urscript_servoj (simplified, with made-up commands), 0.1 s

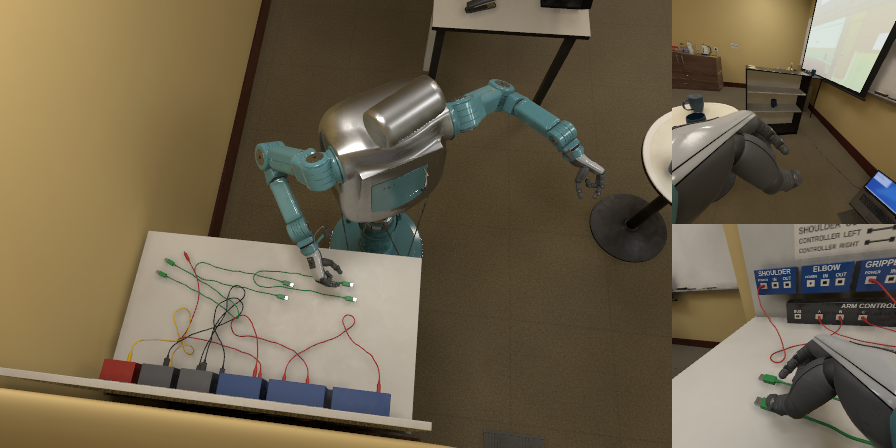R joints -52 18 20 138 41 -30 42, 270 -292 70, 40 58 -71, 82 -57 0, 17, tips 15 25 124, 15 69 125, 6 44 74. L joints -33 46 52 120 49 -52 78, 391 559 232, 69 -32 -64, -42 -91 0, 17, tips 15 -25 124, 15 -69 125, 6 -43 74. Torso joints 380. Base. Camera 755 -426 1781, -36 11 -92, 39 92 -4
right: servoj([-0.9103, 0.3104, 0.3539, 2.4018, 0.7073, -0.5193, 0.7348])
right: rq_move(211)
right: set_thumb([0.015, 0.025, 0.124])
right: set_index([0.015, 0.069, 0.125])
right: set_middle([0.006, 0.044, 0.074])
left: servoj([-0.5789, 0.7947, 0.9093, 2.0932, 0.8501, -0.9128, 1.3544])
left: rq_move(211)
left: set_thumb([0.015, -0.025, 0.124])
left: set_index([0.015, -0.069, 0.125])
left: set_middle([0.006, -0.043, 0.074])
set_torso([0.380])
set_base([0.000, 0.000, 0.0000])

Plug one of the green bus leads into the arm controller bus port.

right: servoj([-0.8381, 0.2544, 0.2779, 2.3437, 0.6332, -0.5185, 0.7146])
right: set_thumb([0.015, 0.025, 0.125])
left: rq_move(210)
left: set_thumb([0.014, -0.025, 0.125])
left: set_middle([0.006, -0.043, 0.073])
set_base([0.000, 0.000, 0.0006])
